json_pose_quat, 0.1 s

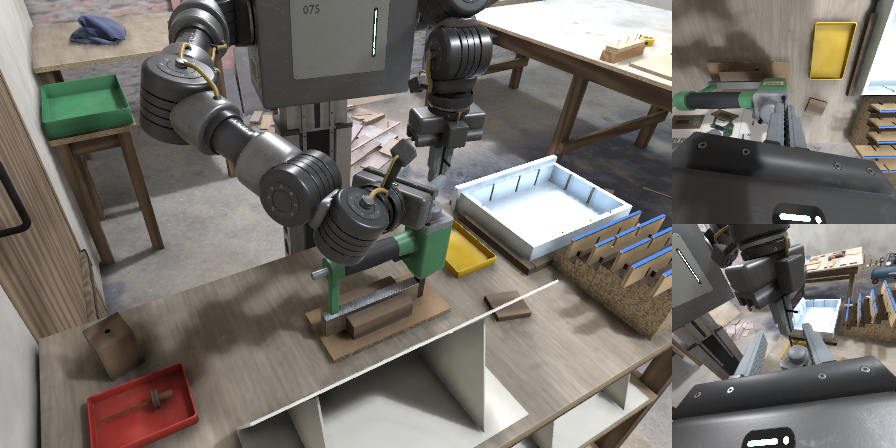R 557 -8 307, -61 77 -17, 79 62 -1, 51. L 511 50 271, 0 0 -100, 7 100 0, 3. Base. Camera 1093 -322 687, -75 25 -61, 31 95 1
{"right": {"position": [0.557, -0.008, 0.307], "rotation": [0.579, -0.337, -0.688, -0.280], "gripper": 0.051}, "left": {"position": [0.511, 0.050, 0.271], "rotation": [0.002, -0.036, -0.999, 0.000], "gripper": 0.003}, "base": [0.000, 0.000, 0.000]}

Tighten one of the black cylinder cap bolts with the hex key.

{"left": {"position": [0.511, 0.050, 0.267], "rotation": [0.002, -0.035, -0.999, 0.000], "gripper": 0.000}}
